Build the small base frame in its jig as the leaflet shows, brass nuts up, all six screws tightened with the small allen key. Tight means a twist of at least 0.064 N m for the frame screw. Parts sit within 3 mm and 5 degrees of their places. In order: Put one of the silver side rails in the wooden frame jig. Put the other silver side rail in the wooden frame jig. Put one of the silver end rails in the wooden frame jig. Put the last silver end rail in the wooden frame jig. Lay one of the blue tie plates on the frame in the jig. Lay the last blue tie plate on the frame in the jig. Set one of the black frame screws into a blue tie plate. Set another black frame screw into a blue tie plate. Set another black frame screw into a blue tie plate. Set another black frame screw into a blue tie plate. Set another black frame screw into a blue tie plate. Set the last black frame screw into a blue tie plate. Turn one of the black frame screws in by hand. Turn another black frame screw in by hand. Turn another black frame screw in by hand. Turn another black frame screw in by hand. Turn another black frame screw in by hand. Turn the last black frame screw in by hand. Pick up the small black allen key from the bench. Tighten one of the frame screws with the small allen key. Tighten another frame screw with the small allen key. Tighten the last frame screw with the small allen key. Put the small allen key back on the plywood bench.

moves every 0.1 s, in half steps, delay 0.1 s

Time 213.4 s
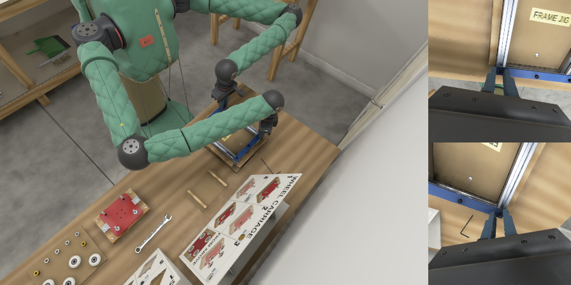C560 R551728392500600500513500599016e434679345 L511727429500600500426500433017e587679529

hold
hold
hold
hold
L498498500500500498497
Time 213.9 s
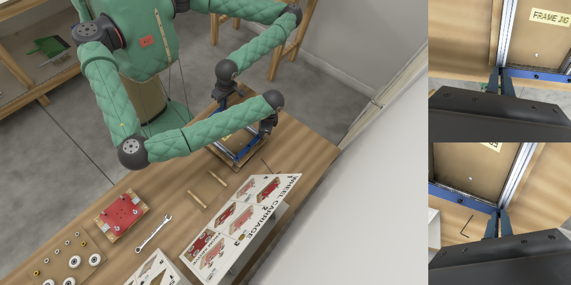C560 R551727392500600500513500599007e434679346 L511727429499600500426499433007e587679529

hold
hold
R498498500500544498500 L498498502500536500500
R498498500500590500500 L498498502500574500500e500496500
